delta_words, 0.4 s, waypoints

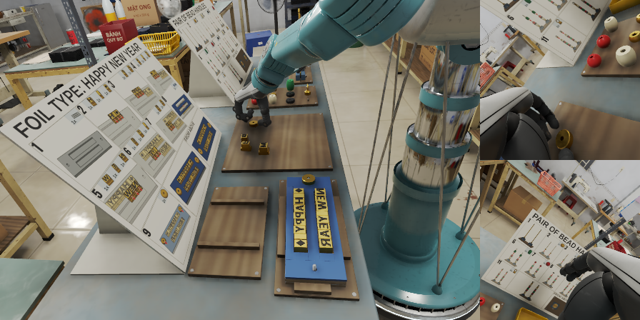R 79 59 954, 0 100 0, -92 0 38, 96, tips 15 -12 123, 21 106 124, 4 106 125. L -13 378 710, 0 100 0, 80 0 -60, 20, tips 17 -22 106, 17 -71 107, 6 -43 74. Base. Camera 379, -7 56 82, 99 13 0

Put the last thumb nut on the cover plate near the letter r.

R right 0 L down 6 near 1 close 1t500500500i500500500m500499499 B500500500
